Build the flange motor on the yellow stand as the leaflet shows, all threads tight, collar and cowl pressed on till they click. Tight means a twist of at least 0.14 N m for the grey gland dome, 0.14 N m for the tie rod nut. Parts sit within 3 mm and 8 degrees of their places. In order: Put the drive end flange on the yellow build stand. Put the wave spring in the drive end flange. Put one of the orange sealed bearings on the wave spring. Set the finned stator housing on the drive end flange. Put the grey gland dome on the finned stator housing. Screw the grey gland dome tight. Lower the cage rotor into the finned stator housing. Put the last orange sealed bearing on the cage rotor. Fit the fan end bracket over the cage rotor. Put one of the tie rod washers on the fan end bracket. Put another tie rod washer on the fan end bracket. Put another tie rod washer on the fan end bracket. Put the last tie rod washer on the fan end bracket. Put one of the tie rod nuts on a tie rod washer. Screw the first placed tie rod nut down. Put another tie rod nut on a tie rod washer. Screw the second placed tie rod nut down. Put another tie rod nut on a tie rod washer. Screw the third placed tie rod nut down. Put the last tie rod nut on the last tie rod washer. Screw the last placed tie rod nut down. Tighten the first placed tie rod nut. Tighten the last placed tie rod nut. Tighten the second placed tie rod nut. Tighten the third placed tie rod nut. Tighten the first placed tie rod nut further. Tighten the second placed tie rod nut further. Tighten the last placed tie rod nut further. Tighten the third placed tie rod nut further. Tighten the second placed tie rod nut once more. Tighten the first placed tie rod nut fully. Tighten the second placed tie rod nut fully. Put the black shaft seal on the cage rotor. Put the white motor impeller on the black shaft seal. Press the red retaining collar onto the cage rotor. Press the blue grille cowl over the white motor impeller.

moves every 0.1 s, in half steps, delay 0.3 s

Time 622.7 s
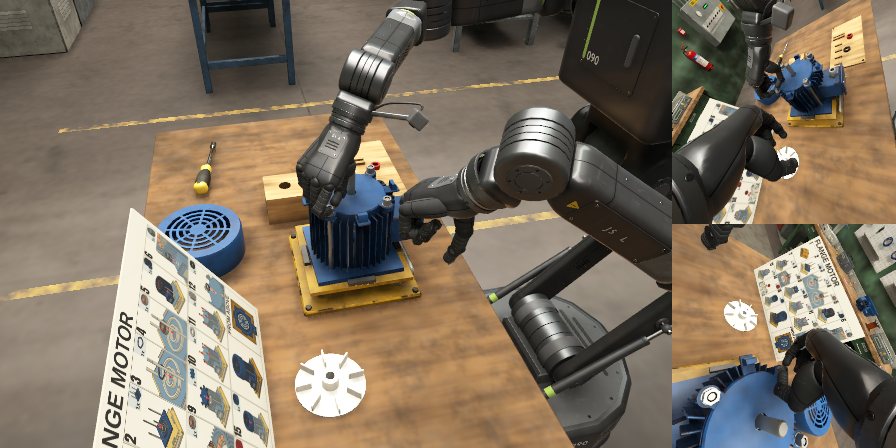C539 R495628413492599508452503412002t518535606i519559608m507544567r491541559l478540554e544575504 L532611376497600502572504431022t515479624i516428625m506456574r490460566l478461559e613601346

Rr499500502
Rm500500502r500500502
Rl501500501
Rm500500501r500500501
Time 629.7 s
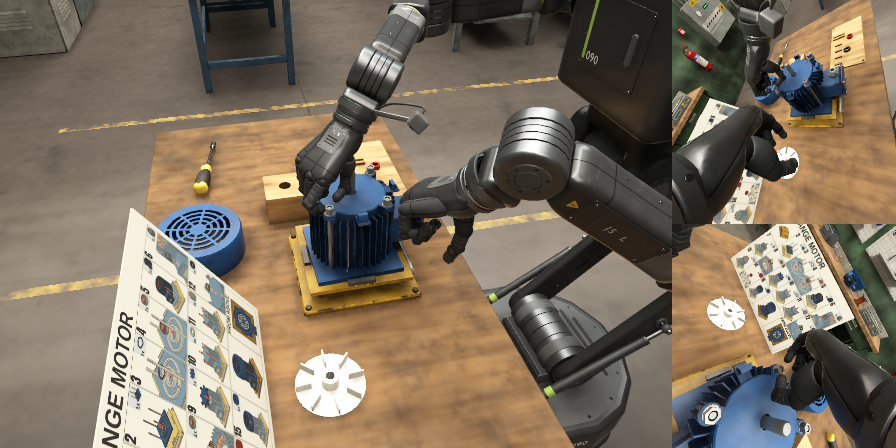C539 R495627413494600508437503422011t518529606i518566608m506543574r490540566l479539560e544572503 L532611376497600502572504431022t515479624i515428625m506456574r490460566l479461559e614601346

R502502503495466503500
R503502501495472503500
R501504502
R501506502
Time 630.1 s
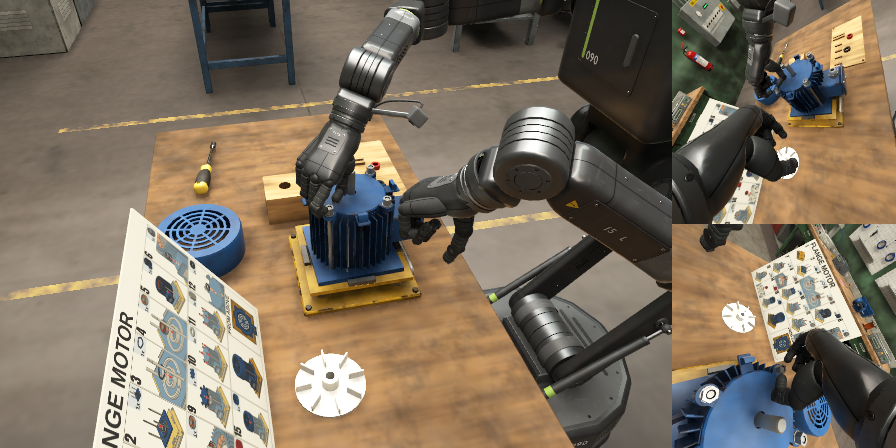C539 R495628413491599504455500411011t518529606i518566608m506543574r490540566l479539560e543575506 L532611376497600502572504431022t515479624i515428625m506456574r490460566l479461559e614601346

R499502503500502500500
hold
hold
hold
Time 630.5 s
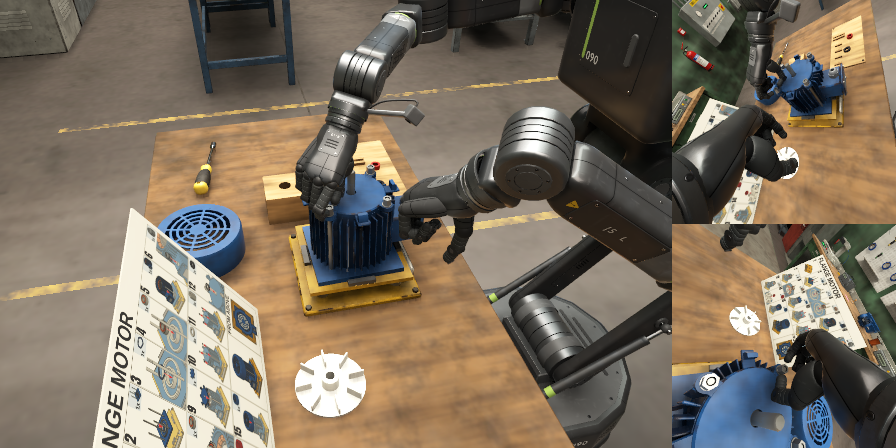C539 R495629413490599502463498407011t518529606i518566608m506543574r490540566l479539560e543577507 L532611376497600502572504431022t515479624i515428625m506456574r490460566l479461559e614601346

R504502502500502500500
R504504502500504500500
hold
hold
hold
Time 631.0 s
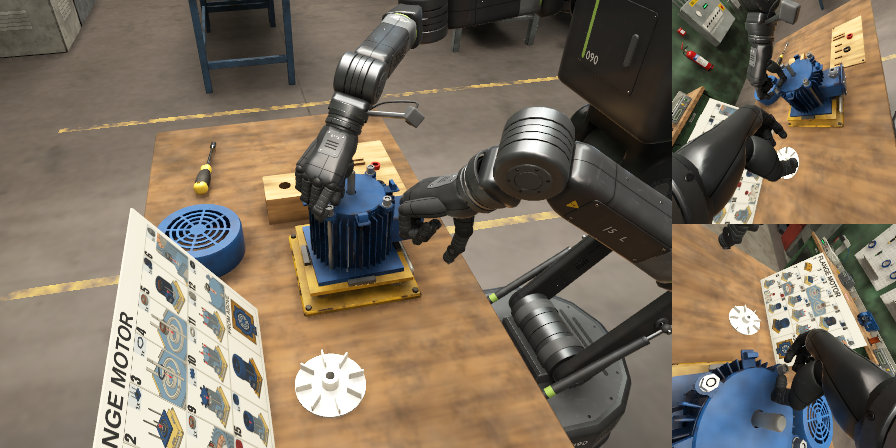C539 R495630413490599502461498408011t518529606i518566608m506543574r490540566l479539560e543578507 L532611376497600502572504431022t515479624i515428625m506456574r490460566l479461559e614601346

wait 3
Rt499499500i500497500
Rt499501500i500496500
Rt500502500
Rt500504500
Rt501503499i501496498m500500499l500500499
Rt500501500i500499500m501500500l501500500
R502498503t500500499i500498499l500500499
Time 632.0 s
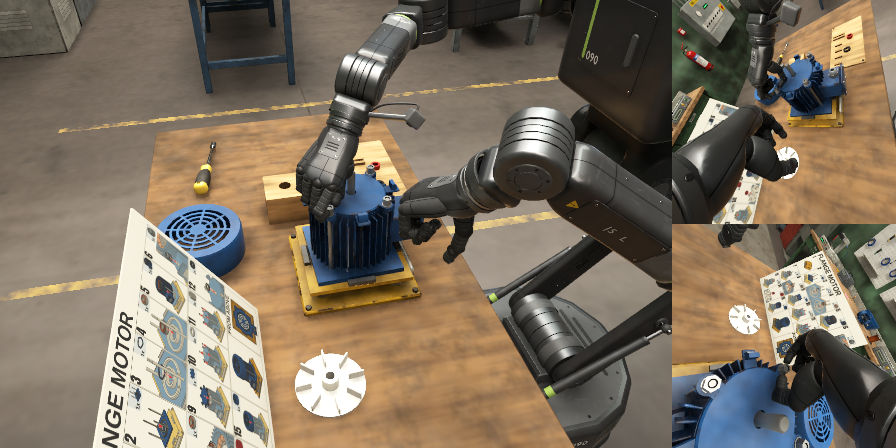C539 R495630413490599502461498408009t517529606i518563608m506543574r490540566l479539560e543578507 L532611376497600502572504431022t515479624i515428625m506456574r490460566l479461559e614601346

R502498503500502500500t501505498i501494498m500500498r500500498l500500498
R502498503498504501500t500503500i500497500m499500500r499500500l500500501
R502498503498508501500t500502500i500497499l501500500e499492498
R503500505500514500500t500507498i501493497m500500498r500500498l501501499
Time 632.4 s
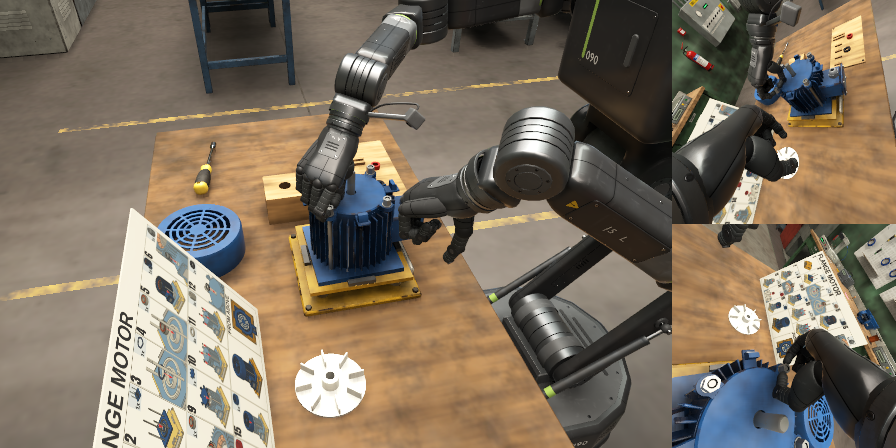C539 R495630413490599502460498408005t517532606i518561607m507543574r490540566l479539559e543578507 L532611376497600502572504431022t515479624i516428625m506456574r490460566l478461559e614601346

R502500503500516500500t501513494i502487493m500500497
R504500502500518500500t502514493i503486492m500500497r500500497l501500497
R503504505500522500500t502513493i503487493m500500497r500500497l501500498
R498508508502524499500t502512494i502489494m500500497r500500497l500500498
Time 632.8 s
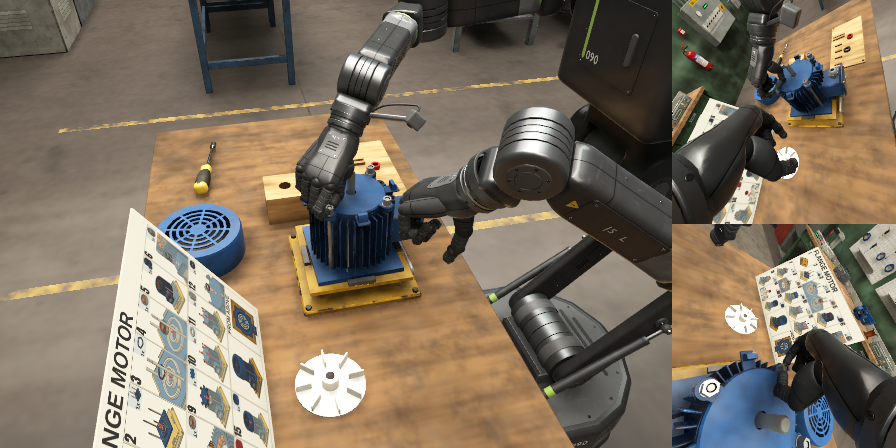C539 R494630413490599502454497411000t518536605i518558607m506544573r490540564l479539558e543576507 L532611376497600502572504431022t515479624i516428625m506456574r490460566l478461559e614601346

R497512506502524499500t501506498i501495499m500500497r500500497l500500498
R498510504502522499500t500502501i500499502m499500497r500500497l500500498
R499510503500520500500t500500502i499501502m500500497l500501498
R500510504501520502500t500494505i498507504m500500506r500500507l500499505
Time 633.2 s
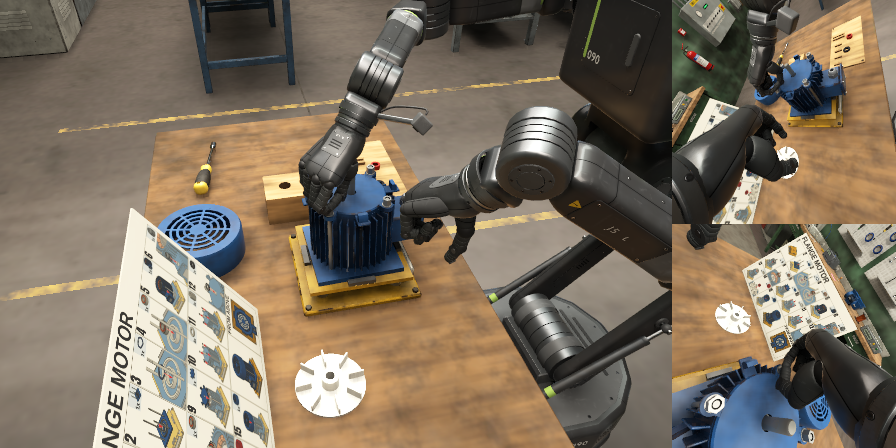C539 R495629413491600503441497419000t518543601i520549603m507544569r490540561l479540556e543575506 L532611376497600502572504431022t515479624i516428625m506456574r490460566l478461559e614601346

R499510505503520501500m500500506r500499506l501499505
R500500500500494500500m499500506r500500505
R500502500m499500503r500501502l501500502
Rm500500502
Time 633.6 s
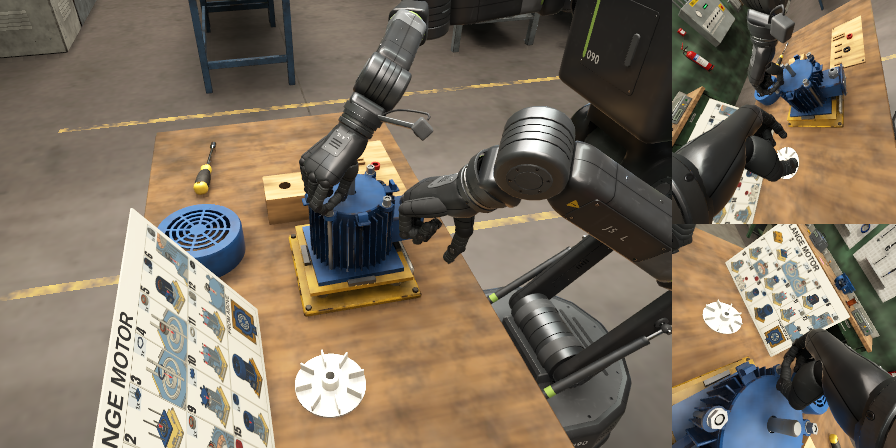C539 R495628413490599503431496428000t518540604i520553605m507543570r491540562l478539556e543574504 L532611376497600502572504431022t515479624i516428625m506456574r490460566l478461559e614601346

R504504502502500499500t500499501
hold
hold
hold
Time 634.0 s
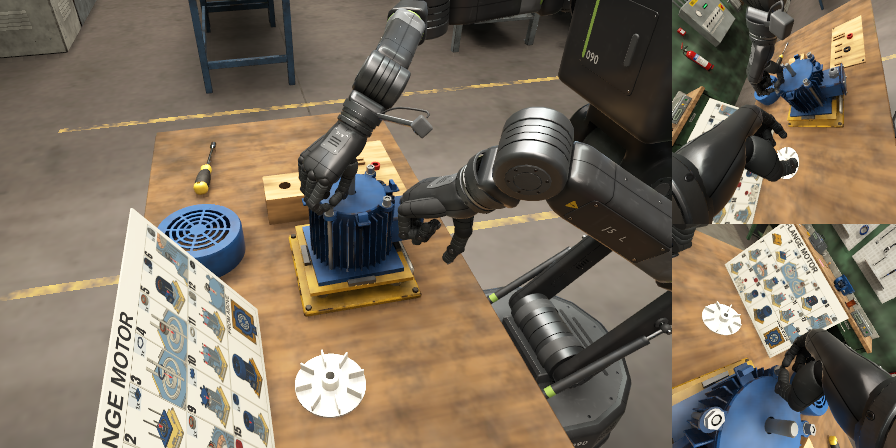C539 R494628413491600502434496425000t518538605i519556607m506544574r491540566l479539560e543575505 L532611376497600502572504431022t515479624i516428625m506456574r490460566l478461559e614601346

hold
hold
R502498503t500497501i499502501
R504492502t500492502i498508501
R504490502t500490503i498509501
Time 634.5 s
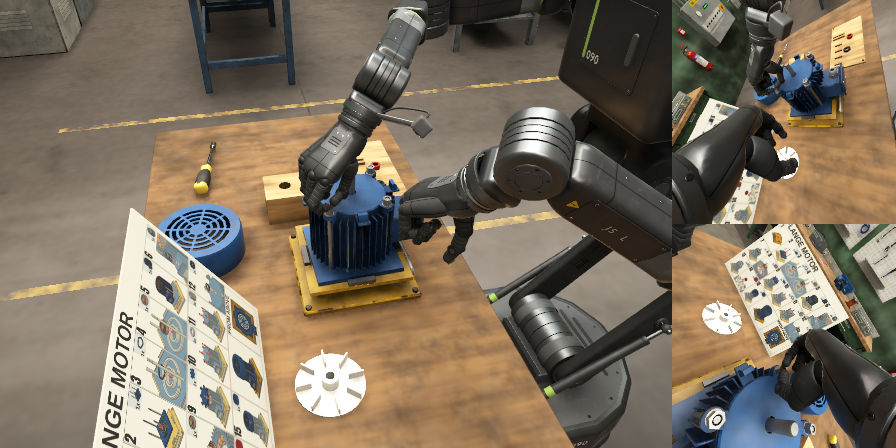C539 R495628413491600503433496426000t518537606i519557607m507544575r491540566l479539560e543574505 L532611376497600502572504431022t515479624i516428625m506456574r490460566l478461559e614601346

R503488501t500494501i499506500
R502488503t500498499
R502488503
hold
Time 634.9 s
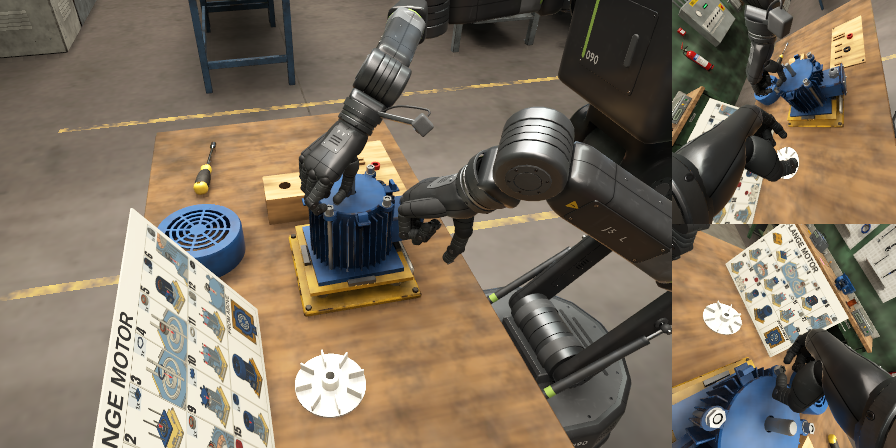C539 R495627413491600503433497425010t517529608i517565608m506544575r491540566l479539560e543574505 L532611376497600502572504431022t515479624i515428625m506456574r490460566l479461559e614601346

hold
hold
hold
hold
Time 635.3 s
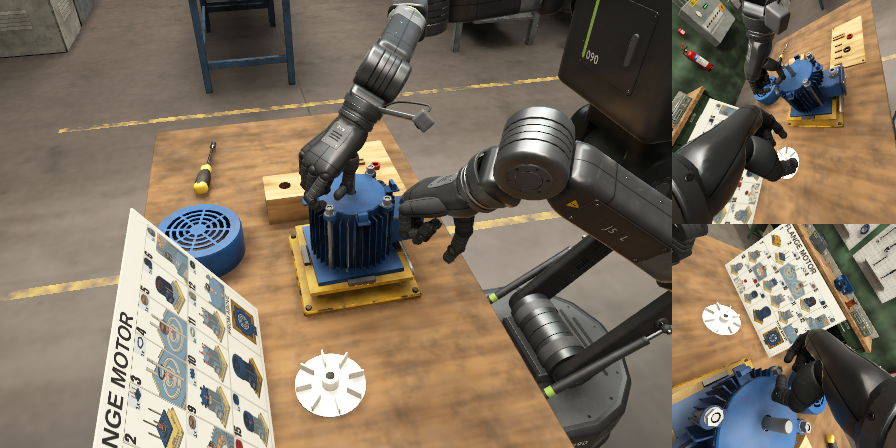C539 R495625413491600503434496425011t517529606i517565608m506544575r491540566l479539560e543573506 L532611376497600502572504431022t515479624i515428625m506456574r490460566l479461559e614601346

L489512497500494500500
L474528492500486500500
L454550485500476500500
L439566478500470500500
L427582470500464500500
L425588467498460501500t500501500i500499500
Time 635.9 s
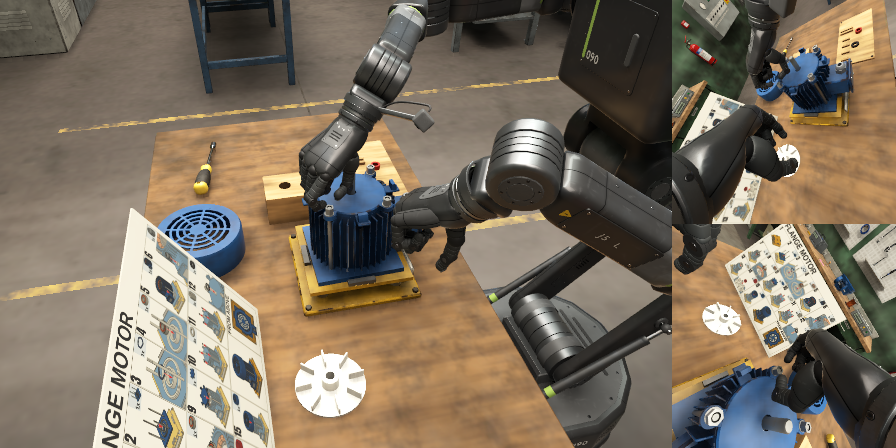C539 R495625413491600503434496425011t517529606i517565608m506544575r491540566l479539560e543573506 L528615375497600502576504435022t515479624i515428625m506456574r490460566l479461559e613602347

L424592468498458501500
L423592470498460501500
L428586475499462503500
L438572480498466504500
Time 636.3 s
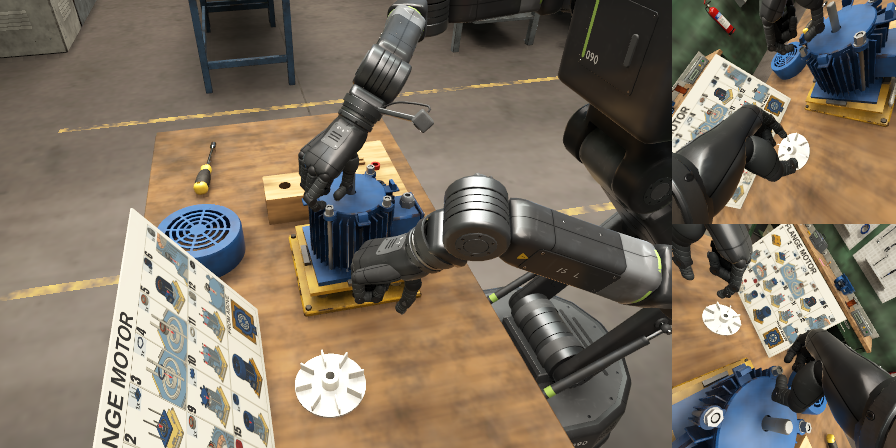C539 R495625413491600503434496425011t517529606i517565608m506544575r491540566l479539560e543573506 L511635368498600502592503460023t515479624i515427625m506456574r490460566l479461559e607608354

L451556487497474502500
L465536492497482502500
L482516497499490503500
hold
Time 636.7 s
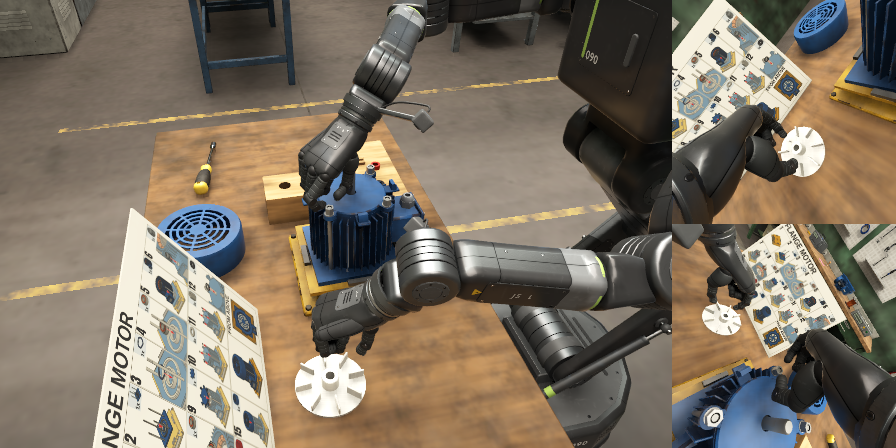C539 R495625413491600503434496425011t517529606i517565608m506544575r491540566l479539560e543573506 L499650363497600501598503481024t515480624i515427625m506456574r490460566l479461559e600611360

L501496502
L502496503498500501500
hold
hold
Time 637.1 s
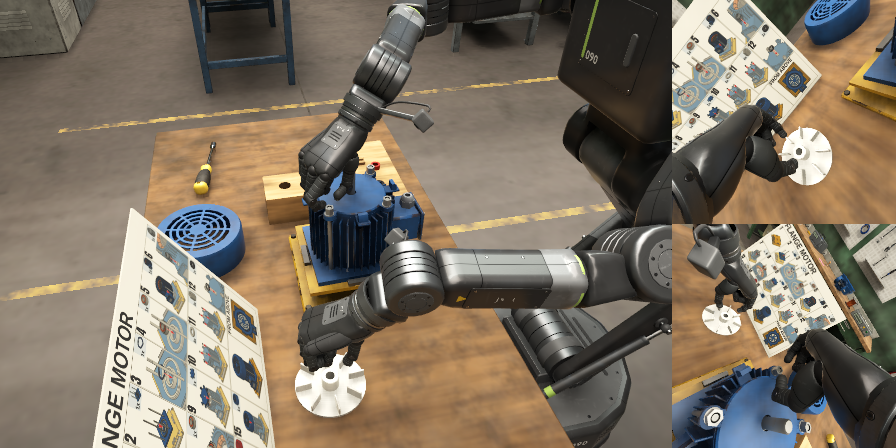C539 R495625413491600503434496425011t517529606i517565608m506544575r491540566l479539560e543573506 L496653362497600501599504486024t515480624i515427625m506456574r490460566l479461559e596611364

hold
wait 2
L504514502
L504534502
L504550502
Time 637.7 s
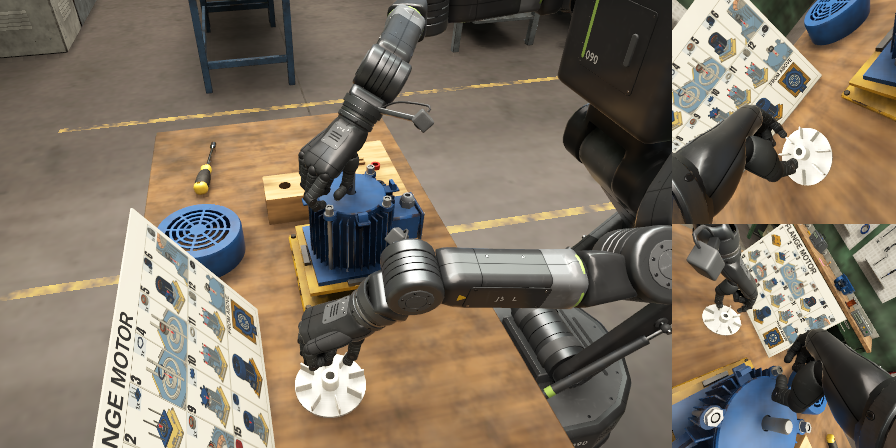C539 R495625413491600503434496425011t517529606i517565608m506544575r491540566l479539560e543573506 L496653362496600500599504486024t515480624i515427625m506456574r490460566l479461559e597611364

L501550502
L502538499
L502522499
hold
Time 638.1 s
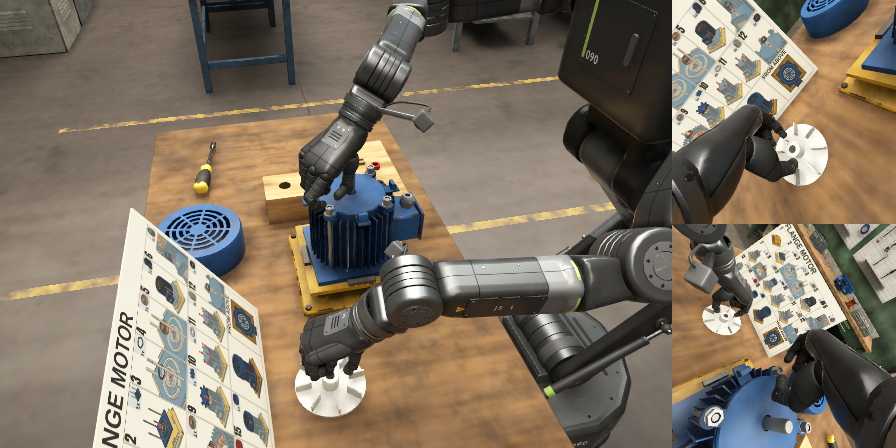C539 R495625413491600503434496425011t517529606i517565608m506544575r491540566l479539560e543573506 L496662362497600500599503486024t515480624i515427625m506456574r490460566l479461559e596614366

L502500503
hold
Lt500494500i500505500
Lt500489500i500510500
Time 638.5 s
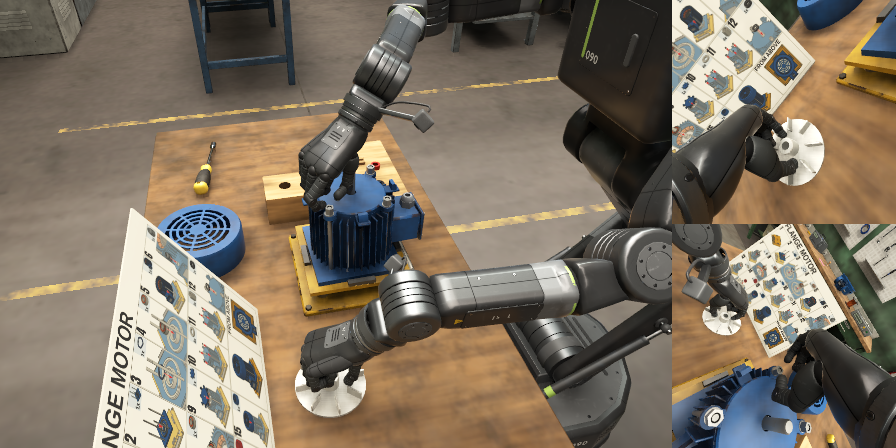C539 R495625413491600503434496425011t517529606i517565608m506544575r491540566l479539560e543573506 L496666362496600500599504486024t515480624i515427625m506456574r490460566l479461559e596614367

Lt500496500i500503500m500500499r500500499
Lt501492498i501507498m500500498r500499498l500500498
Lt501487496i501512496m500500497r500500497l501500497
Lt501486496i501514496m500500497r500500497
Lm500500497r500500497l501499497
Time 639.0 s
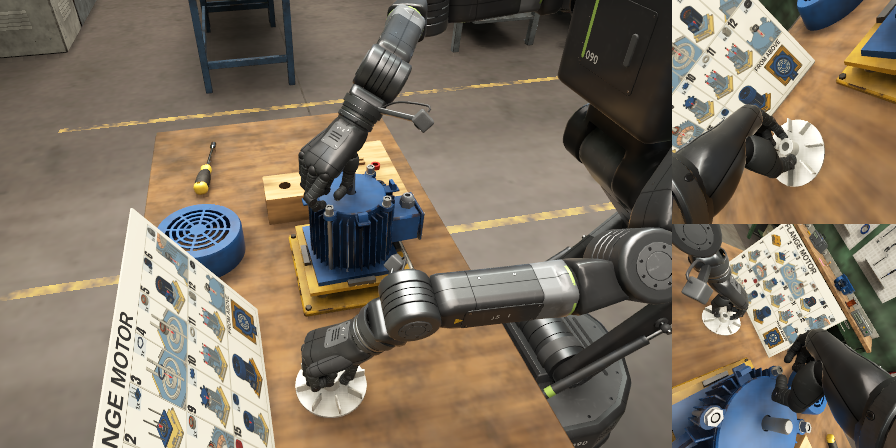C539 R495625413491600503434496425011t517529606i517565608m506544575r491540566l479539560e543573506 L496666362496600500599504486014t515473625i515432626m506456574r490460566l479461559e596614367

Lm500500497r500500497
Li502512497m500500497r500500497l500500498
Lm500500497r500500497l500500498
hold
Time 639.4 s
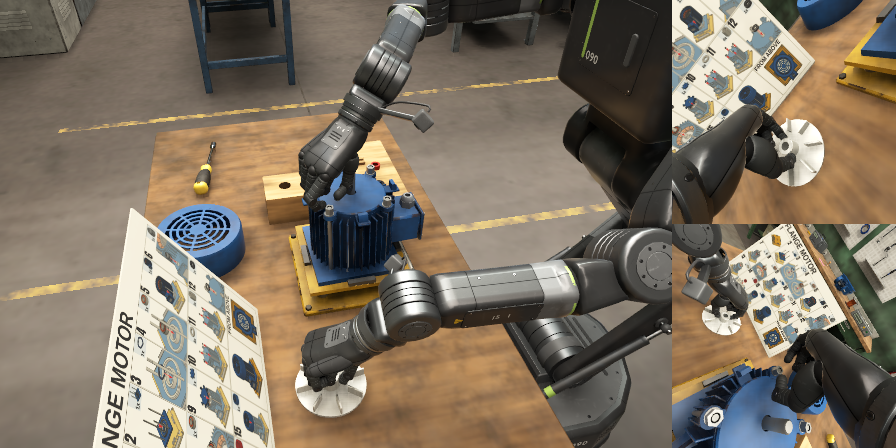C539 R495625413491600503434496425011t517529606i517565608m506544575r491540566l479539560e543573506 L496666362496600500599504486012t515471624i515434625m507456571r490460563l479461556e596614367

Lm500500497r500499497l500499498
hold
L501490502m500500497l500499498
L501480502r499499499
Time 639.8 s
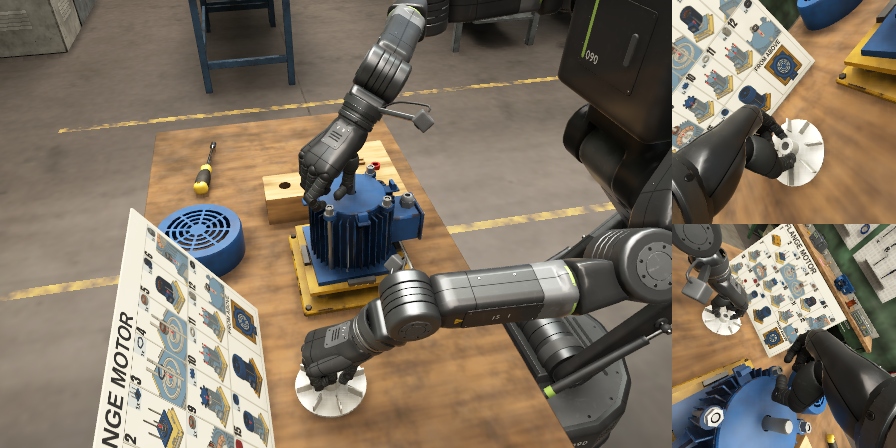C539 R495625413491600503434496425011t517529606i517565608m506544575r491540566l479539560e543573506 L496666362496600500599504486012t515471624i515433625m507456566r491460559l479460553e596614367

L501472502
L502470503t500488497i502513497m500499499r499499499l500499499
L502472503
L502472503
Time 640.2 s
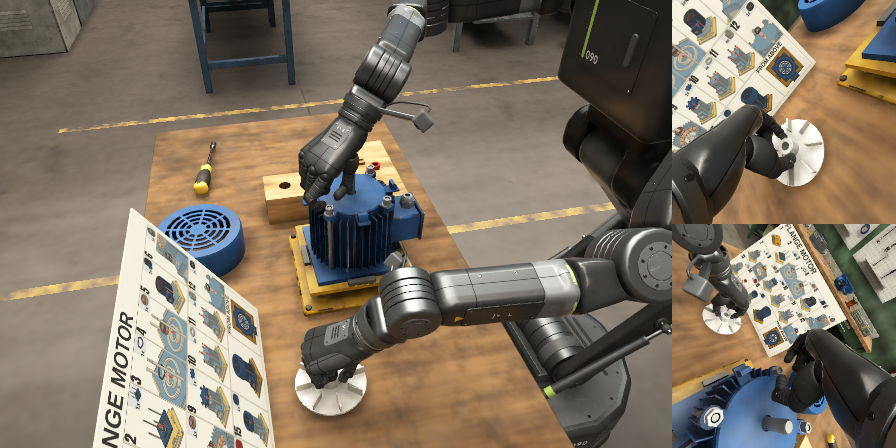C539 R495625413491600503434496425011t517529606i517565608m506544575r491540566l479539560e543573506 L496663362496600500599504486012t515471624i515433625m507456564r490458557l478459551e596614367

L501478502
hold
hold
hold
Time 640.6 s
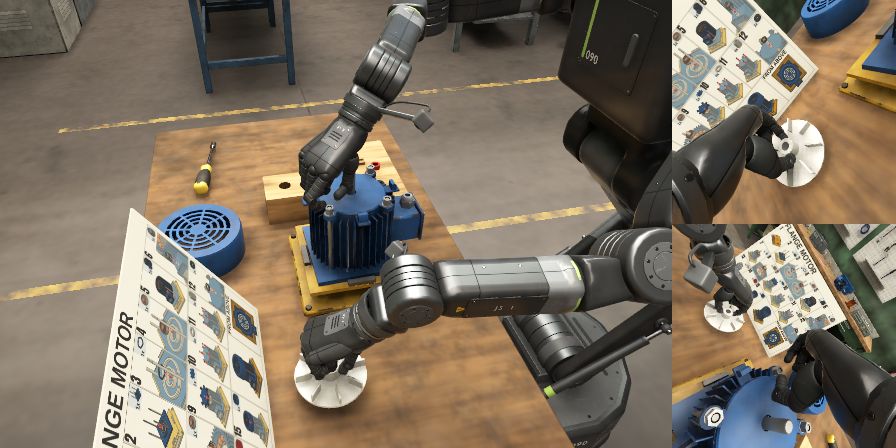C539 R495625413491600503434496425011t517529606i517565608m506544575r491540566l479539560e543573506 L496659362496600500599504486013t515471624i515434625m507455563r490458556l478458551e597613366

R501500502500490500500
R501502502500480500500
R500504504502474499500
R500504504502470499500
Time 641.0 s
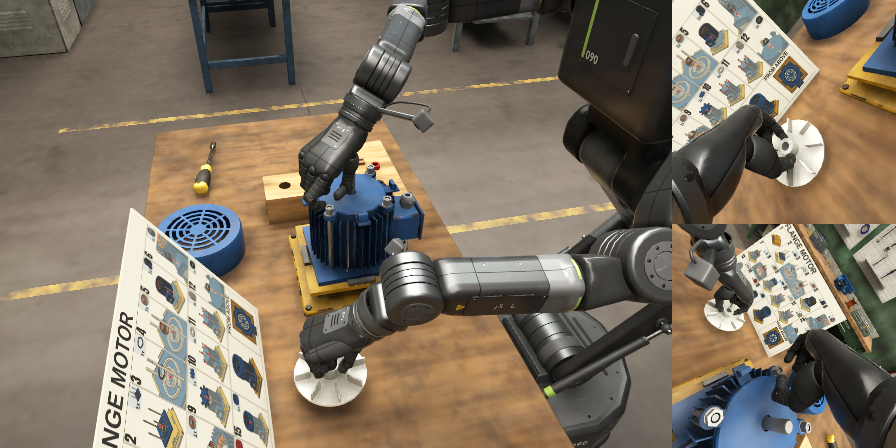C539 R495625413491600503434496425011t517529606i517565608m506544575r491540566l479539560e543573506 L496658362496600500599504486013t515472624i515434625m507455563r490458556l478458551e597613365

R499504503503468501500
R499504503503468501500
R500504500502472499500
R500502500500480500500
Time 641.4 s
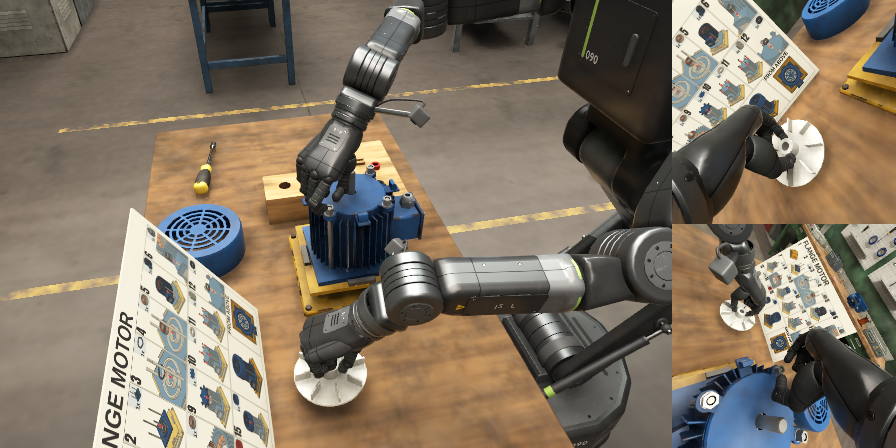C539 R495627413491600503450498414011t517529606i517565608m506544575r491540566l479539560e543575507 L496658362496600500599504486013t515472624i515434625m507455563r490458556l478458551e597613365

R501504502500490500500
R502506503500498500500
R500504504500502500500 L504496502
R501502502
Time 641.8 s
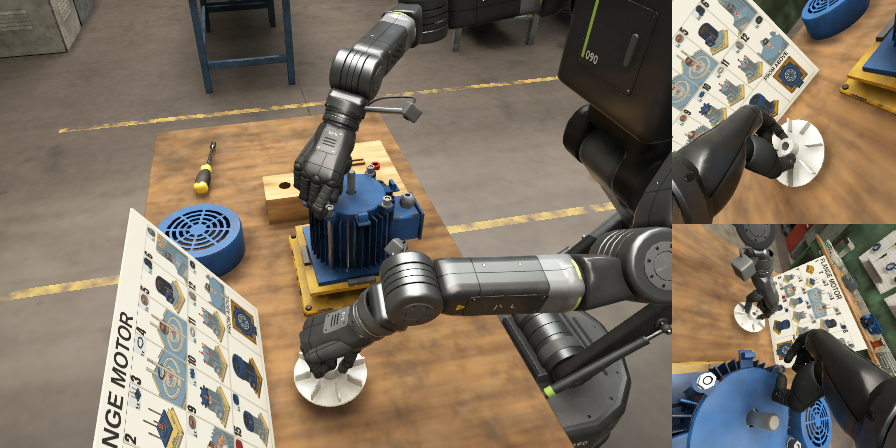C539 R494628413491600502466499406011t517529606i517565608m506544575r491540566l479539560e543578506 L496658362496600500599504486013t515472624i515434625m507455563r490458556l478458551e597613365

hold
hold
R502500503
R501502502
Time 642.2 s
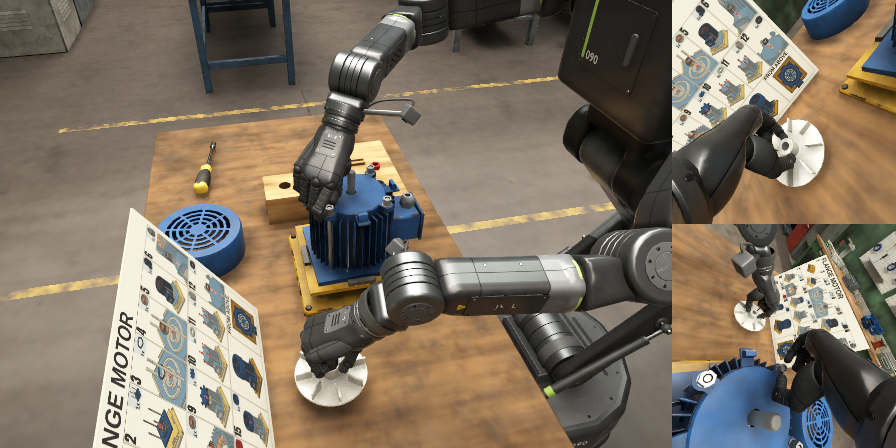C539 R494629413491600503465499406011t517529606i517565608m506544575r491540566l479539560e543578506 L496658362496600500599504486013t515472624i515434625m507455563r490458556l478458551e597613365

R501502502
hold
hold
hold
